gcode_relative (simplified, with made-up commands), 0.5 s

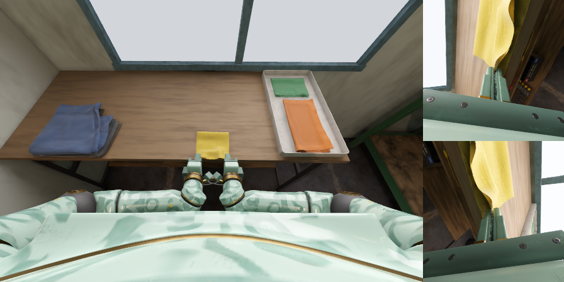R 384 -67 804, 88 2 -47, 47 0 88, 3. L 384 58 805, 88 -2 -47, -47 0 -88, 2. Base. Head 0 60. Camera 116 0 1408, 50 0 -87, 0 -100 0

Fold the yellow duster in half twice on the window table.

T1 G91 G1 X0.0 Y0.1 Z2.0 A0.0 B0.0 C0.0 S17.5
T2 G91 G1 X0.1 Y1.0 Z1.6 A0.0 B-0.4 C0.0 S17.1
